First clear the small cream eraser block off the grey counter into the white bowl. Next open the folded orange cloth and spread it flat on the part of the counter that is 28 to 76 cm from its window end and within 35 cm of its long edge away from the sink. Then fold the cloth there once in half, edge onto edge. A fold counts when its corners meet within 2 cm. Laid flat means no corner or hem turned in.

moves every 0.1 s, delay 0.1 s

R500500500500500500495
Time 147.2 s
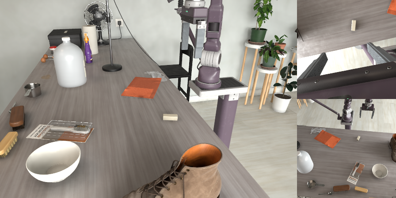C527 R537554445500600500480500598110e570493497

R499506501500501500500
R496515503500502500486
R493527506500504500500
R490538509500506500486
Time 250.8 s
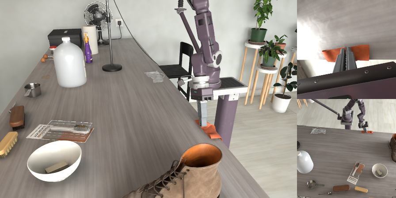C527 R555628439507593464481537591003e546505475

hold
R501502500
hold
hold
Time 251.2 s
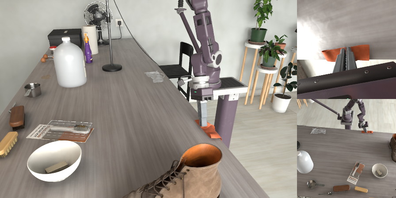C527 R555628440508593464481537591003e545505476

hold
hold
hold
hold
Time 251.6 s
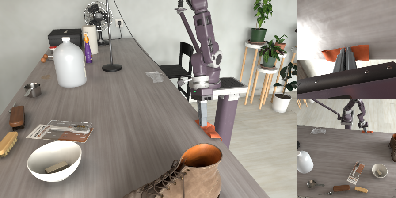C527 R555628439508593464481537591003e545505476

hold
hold
hold
hold
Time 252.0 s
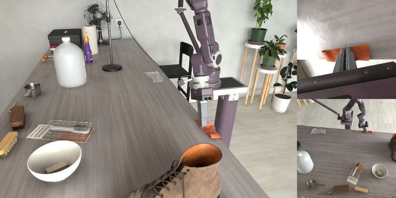C527 R555628439508593464481537591003e545505476

hold
hold
hold
hold
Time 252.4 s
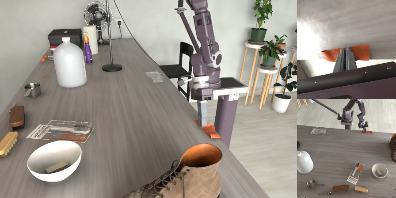C527 R555628440508593464481537591003e545505476

hold
hold
hold
hold
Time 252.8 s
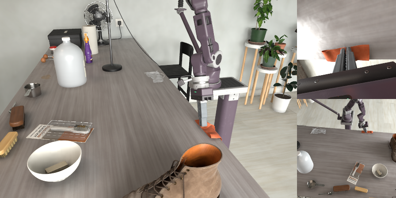C527 R555628440508593464481537591003e545505476

hold
hold
hold
hold
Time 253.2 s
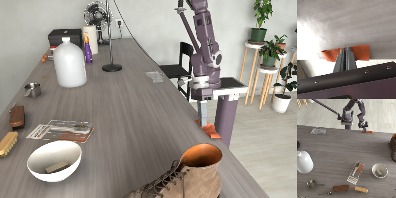C527 R555628440508593464481537591003e545505476

hold
hold
hold
hold
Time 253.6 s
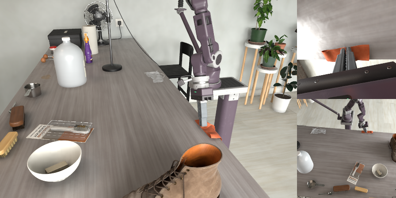C527 R555628440508593464481537591003e545505476

hold
hold
hold
hold
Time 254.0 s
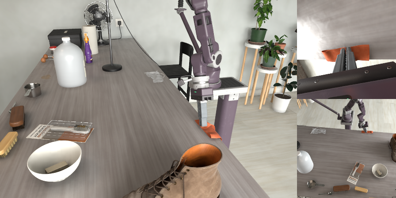C527 R555628440508593464481537591003e545505476

hold
hold
R500502499
R493502498
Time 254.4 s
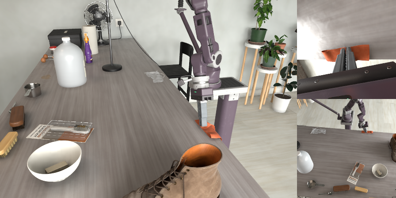C527 R555628439508593464481537591003e545505476

R484502496
R475502495
R469502494
R467502493
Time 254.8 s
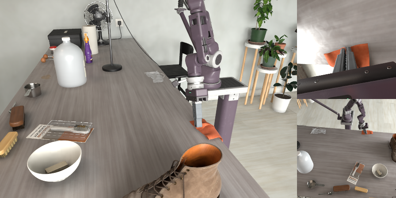C527 R548628438508593464481537591003e543506477

R466502493
R465502493
R464502493
R465502492
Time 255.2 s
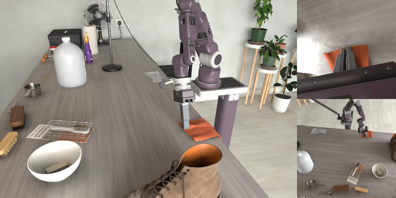C527 R535628435508593464481537591003e537507479

R465502493
R465502492
R465502493
R465502493
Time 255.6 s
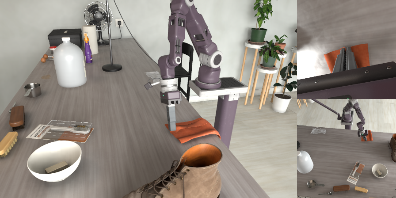C527 R521628432508593464481537591003e532510480

R465503493
R465502493
R466502493
R465503493
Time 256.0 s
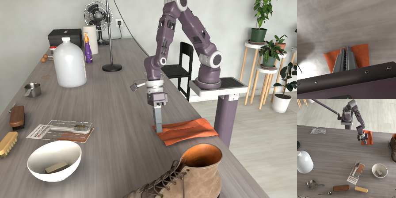C527 R507628429508593464481537591003e526514480

R465503493
R465503493
R465503493
R465503493
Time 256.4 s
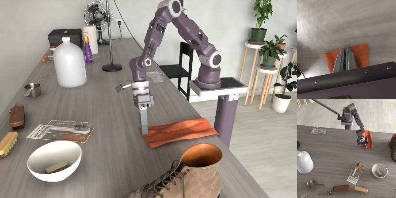C527 R493628427508593464481537591003e520520480

R466503492
R467503493
R469503494
R474503495
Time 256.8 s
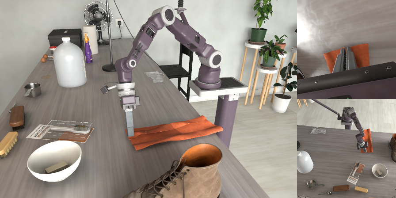C527 R480628424508593464481537591003e514527479

R481503495
R489503497
hold
hold
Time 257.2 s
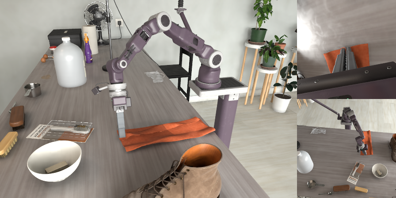C527 R474628422508593464481537591003e511532478

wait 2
R497503499
R491503498
R486502497
R484503497
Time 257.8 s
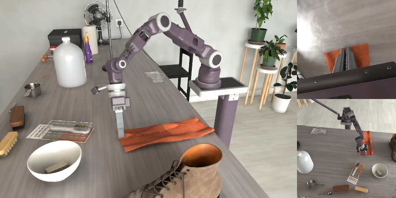C527 R472628422508593464481537591003e510533478

R484503497
R486503498
R490503498
hold
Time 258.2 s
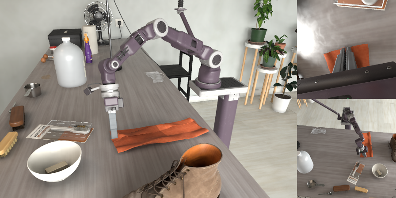C527 R466628421508593464481537591003e507539477

hold
hold
hold
R500497500
R500495500500500500519
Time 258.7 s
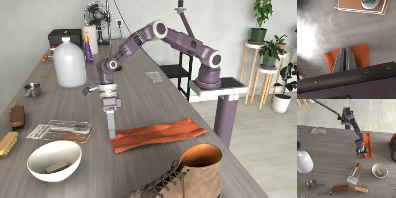C527 R465628421508593464481537591003e507539476

R500495499
hold
hold
hold
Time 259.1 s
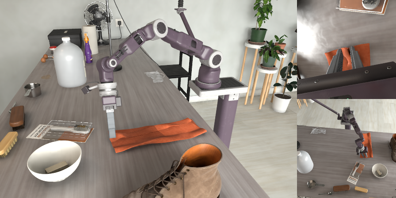C527 R465626421508593464481537591022e507539477

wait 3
R499489503
R500477506
R508466510501500500500
R519463514503499501507
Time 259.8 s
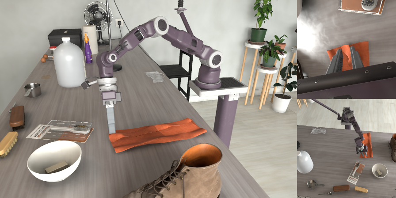C527 R465620422507593464481537591022e508536478

R534471517506499501500
R548485519508498501511
R555494519509498501500
R558497519510498502516
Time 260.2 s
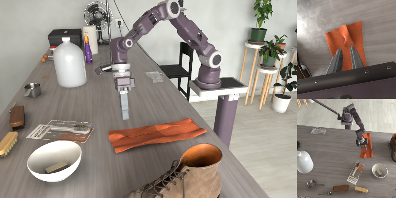C527 R480610429506596471479529593029e519521481

R558497518510498502500
R558498518510498501505
R558498518510498501500
R558498518510498501504
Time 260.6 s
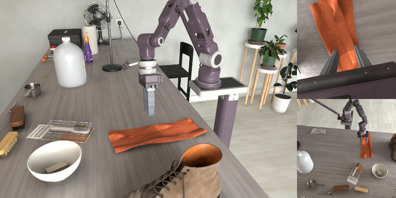C527 R503609436503599483476517596043e536508481

R558497518509498501500
R556497518509498501503
R550498516508498501500
R539499513507499501500
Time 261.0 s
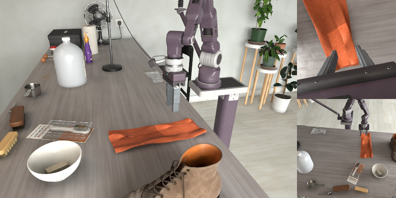C527 R525608443500600495473505596050e553500482

R524499508
R510500503502500499500
hold
hold
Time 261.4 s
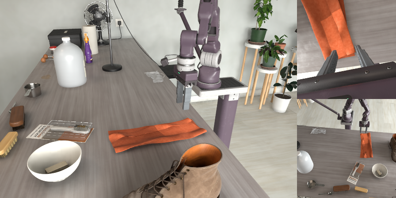C527 R533608446499600500473500596050e559498484

R500500500
R502504503500499499495
R506513507499497499500
R510522512498496499488
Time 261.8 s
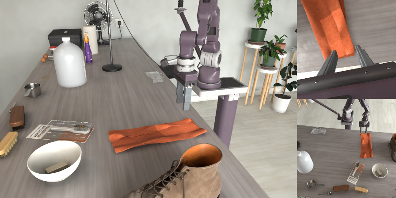C527 R534609447500600500472500596049e559498483

R512528515497495499500
R511529514497495499500
R507526510
R504522505
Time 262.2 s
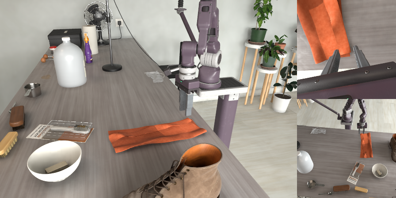C527 R538620452502600496466504594038e557499481

R502518502
R501514501
R500511500
R500507500
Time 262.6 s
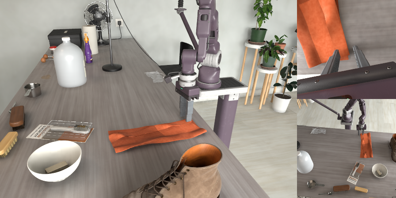C527 R539627453502600496465504594038e554503474

hold
R500501500500500500493
R501501498
R501501497500500500487
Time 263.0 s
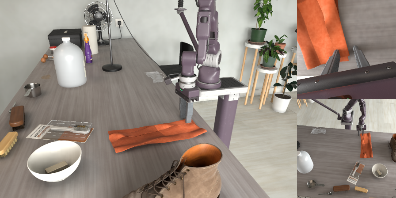C527 R539628453502600496465504594038e554504473

R501500496
R501500496500500500481
R501501497
R501501497500500500490
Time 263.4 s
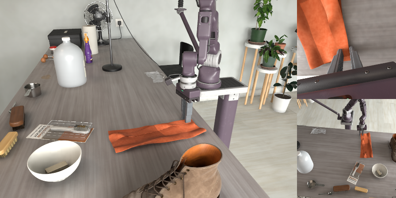C527 R539628451502600496465504594019e554504472

R502500496500500500490
hold
R501501498
R500501499500500500503
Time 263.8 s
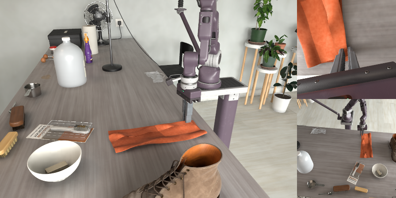C527 R540628450502600496465504594010e555504472

hold
hold
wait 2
R500493500500500500514
R500487499500500500539
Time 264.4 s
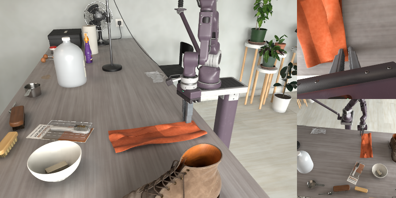C527 R540628450502600496465504594023e555504471

R500487496501500500500
R501492493502500501516
R502500492502500501500
R501506494502500501500
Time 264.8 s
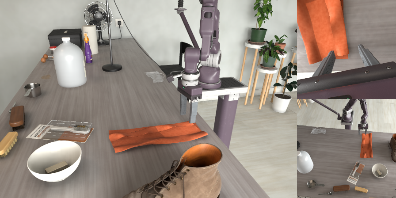C527 R540624448501600498465502594064e557502474

R500510497
R500510499
R500509500
R500508500
